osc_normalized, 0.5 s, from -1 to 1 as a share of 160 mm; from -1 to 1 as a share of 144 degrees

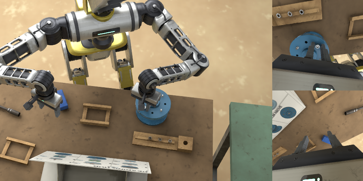R 362 -294 961, 0 0 -100, -72 -70 0, 65. L 409 87 897, 0 0 -100, -70 -71 0, 21. Base. Camera 1249 -288 2466, -50 20 -84, 28 96 6

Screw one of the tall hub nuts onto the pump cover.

[0.000, 0.000, 0.000, 0.000, 0.000, 0.000, -0.18, 0.000, 0.000, 0.000, 0.000, 0.000, -0.015, 0.84, 0.000, 0.000, 0.000]
